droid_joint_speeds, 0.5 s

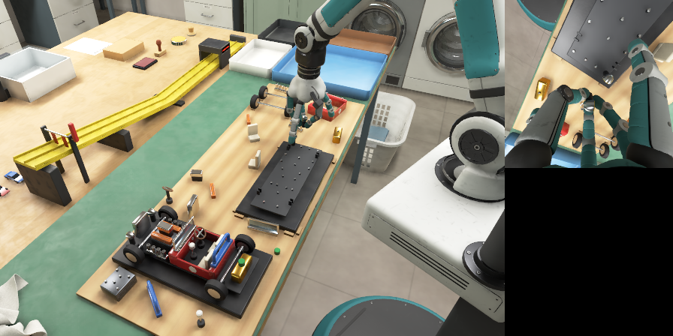R joints 2 21 117 0 42 -6, 524 -13 103, 0 0 -100, 100 7 0, 6, tips 0 -12 146, 91 -30 145, 7 9 147, -6 8 146, -91 -30 145. Torso joints 687. Base. Camera -86 715 730, 57 -50 -65, -66 -75 0

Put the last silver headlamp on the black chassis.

[-0.02, -0.12, 0.18, -0.01, -0.06, 1.63, 1.00, 0.000, 0.000, 0.000, 0.000, 0.000, 0.000, 0.002, -0.002, 0.000, 0.000, 0.000, 0.000, 0.000, 0.000, 0.000, 0.000, 0.000, 0.000, 0.000]
